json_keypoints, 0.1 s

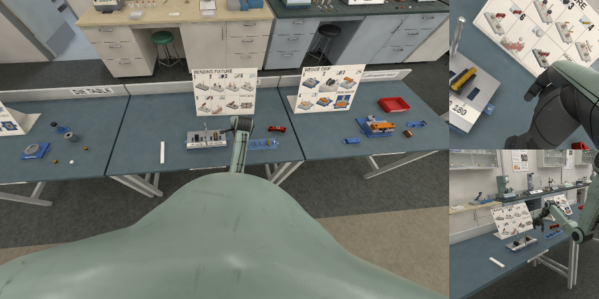R 639 -5 96, 2 -4 -100, 99 17 1, 47, tips 19 11 148, 19 102 150, 8 53 89, -13 48 80. Camera 96 6 834, 49 5 -87, 10 -100 0
{"arm": {"points": [637.5, -0.1, 215.9, 606.1, -10.6, 95.7, 672.5, 0.9, 96.3], "thumb": [19.5, 10.5, 148.4], "index": [19.0, 101.5, 149.7], "middle": [8.4, 52.5, 88.7], "ring": [-13.5, 48.2, 79.5]}}

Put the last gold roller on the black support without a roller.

{"arm": {"points": [637.4, -50.7, 214.6, 606.0, -64.4, 94.7, 672.9, -52.8, 95.1], "index": [19.0, 101.8, 149.7], "middle": [7.4, 52.7, 89.5], "ring": [-13.5, 48.0, 79.8]}}
